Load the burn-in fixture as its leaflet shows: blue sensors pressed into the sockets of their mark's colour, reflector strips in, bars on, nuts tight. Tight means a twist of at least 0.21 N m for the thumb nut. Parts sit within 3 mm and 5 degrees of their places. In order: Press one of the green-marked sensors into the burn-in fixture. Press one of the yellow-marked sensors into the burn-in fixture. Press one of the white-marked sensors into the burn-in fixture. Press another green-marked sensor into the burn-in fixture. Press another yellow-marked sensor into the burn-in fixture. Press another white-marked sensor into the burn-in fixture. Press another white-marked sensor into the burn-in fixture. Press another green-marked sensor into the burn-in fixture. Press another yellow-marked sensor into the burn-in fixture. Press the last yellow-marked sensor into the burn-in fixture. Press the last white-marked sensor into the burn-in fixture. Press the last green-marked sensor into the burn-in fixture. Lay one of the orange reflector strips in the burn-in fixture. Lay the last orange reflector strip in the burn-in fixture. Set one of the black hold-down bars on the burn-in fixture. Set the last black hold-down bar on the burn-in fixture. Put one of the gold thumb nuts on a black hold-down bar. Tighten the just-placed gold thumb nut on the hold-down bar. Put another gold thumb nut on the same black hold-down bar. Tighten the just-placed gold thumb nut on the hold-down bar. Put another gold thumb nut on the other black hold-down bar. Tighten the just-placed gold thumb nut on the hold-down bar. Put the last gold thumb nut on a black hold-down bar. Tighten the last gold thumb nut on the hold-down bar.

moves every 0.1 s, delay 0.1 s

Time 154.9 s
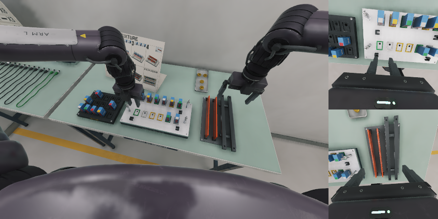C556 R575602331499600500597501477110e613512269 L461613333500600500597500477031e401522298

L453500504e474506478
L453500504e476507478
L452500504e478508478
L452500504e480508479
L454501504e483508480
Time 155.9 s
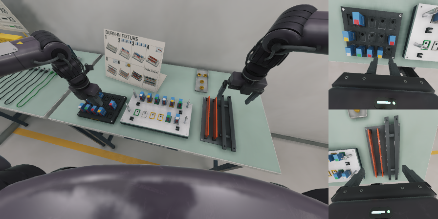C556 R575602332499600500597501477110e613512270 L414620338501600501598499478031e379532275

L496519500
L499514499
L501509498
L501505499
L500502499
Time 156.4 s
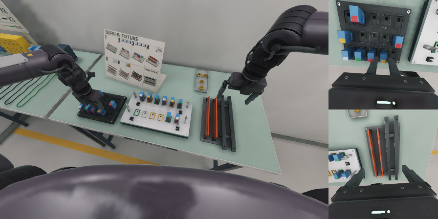C556 R575602331499600500597501477110e613512270 L412629338501600501598500478031e379535276

hold
hold
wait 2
L502499499
hold
hold
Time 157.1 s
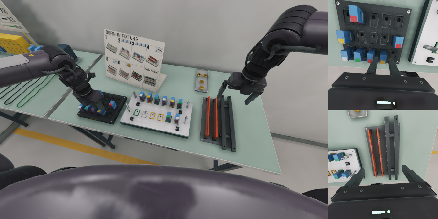C556 R575602331499600500597501477110e613512270 L412629339501600501598500478031e379535276

hold
L501501498
L501503498
L500506498
L500508498499501500500
L499511498
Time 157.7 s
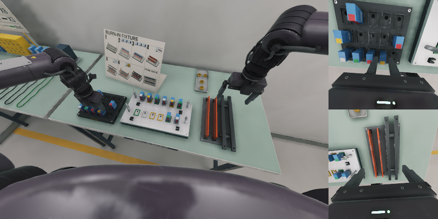C556 R575602331499600500597501477110e613512270 L412632338501600501597500478031e379536277

L499512498e502507505
L500510498e501507503
L500507498
L500504498
L501502498
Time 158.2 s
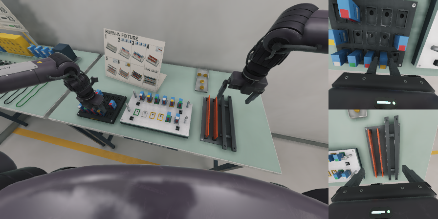C556 R575601331499600500597501477110e613512269 L412636338501600500597499477031e379538278

L501501498
hold
L500499499
L500499499500500500469
hold
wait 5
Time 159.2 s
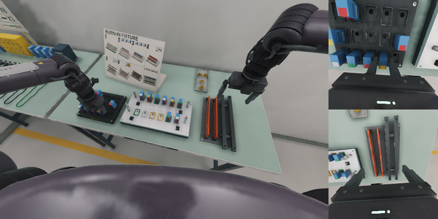C556 R575602331499600500597501477110e613512270 L412637338501600500597499477031e379538278

hold
hold
hold
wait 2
L500495499
L500491499
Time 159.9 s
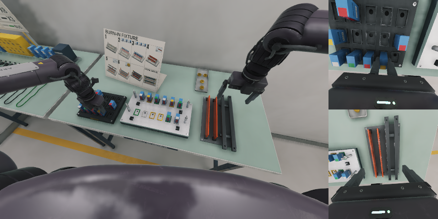C556 R575602331499600500597501477110e613512270 L412637338501600499597499477019e379538278

L500485499
L500479498
L500473498
L501467498
L503461498
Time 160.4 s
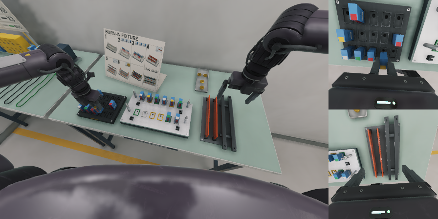C556 R575602331499600500597501477110e613512270 L412626337501600500597499477019e378536275

L507458497
L520464496e508482507
L534474495e513476515
L541485495e517476518
L544494494e519481520
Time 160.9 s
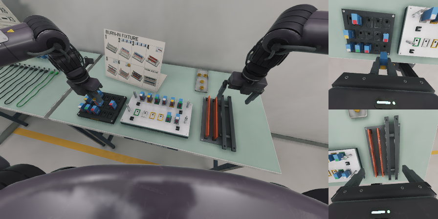C556 R575602332499600500597501477110e613512270 L423609336500600500597500477019e380530276

L544498494500500500500e520487522
L545499495e521489524
L545501495
L547501495
L546500495
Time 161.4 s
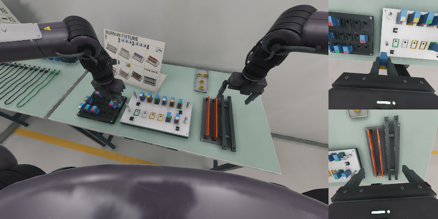C556 R575602331499600500597501477110e613512270 L447609334500600500597500477019e391522287

L545500496e531493523
L545500495
L545499494
L545499495
L544501496e538498519
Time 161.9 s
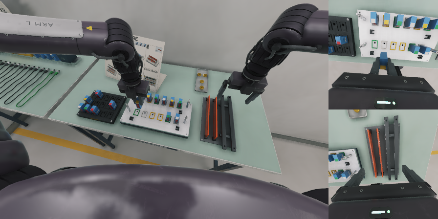C556 R575602331499600500597501477110e612512269 L473608332500600500597500477019e407518300

L543507496500500500500e539501518
L539514496e537507517
L527522497e527512514
L516527498
L506527498
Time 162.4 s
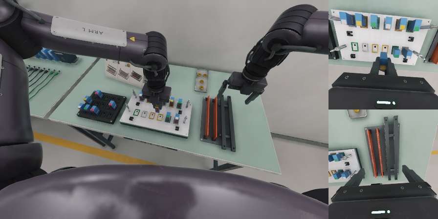C556 R575602331499600500597501477110e612512269 L493617330499600499597501477019e425521309

L500524499e504520507
L498520499e502517505
L499516499
L499510499
L499505499
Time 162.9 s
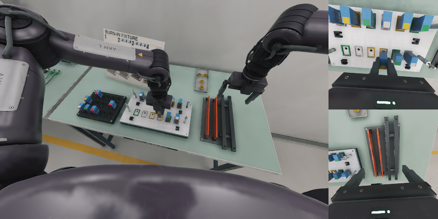C556 R575602331499600500597501477110e612512269 L494628330500600499597500477019e429529313

L499502499
hold
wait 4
L498500499
hold
L498499499
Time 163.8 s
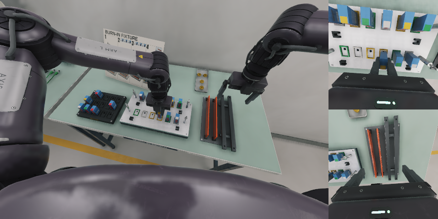C556 R575602331499600500597501477110e612512269 L494629330500600499597500477019e429530313

hold
hold
L499501499
L500502499
hold
